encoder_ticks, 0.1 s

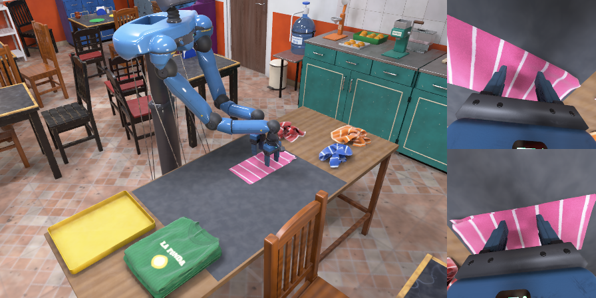R joints -12 32 62 0 -94 -138, 617 -104 861, 1 0 -100, -50 -87 0, 60. L joints -29 21 81 0 -100 13, 510 -23 863, 3 -2 -100, 28 96 -1, 60. Torso joints 720. Base. Camera 971 -1606 1981, -33 76 -56, 93 37 -3
1913,2417,2753,2043,983,474,60,1718,2289,2964,2051,914,2196,60,720,0,0,2048

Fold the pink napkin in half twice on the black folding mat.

1910,2431,2716,2047,998,480,65,1709,2291,2946,2050,925,2108,65,720,0,0,2048
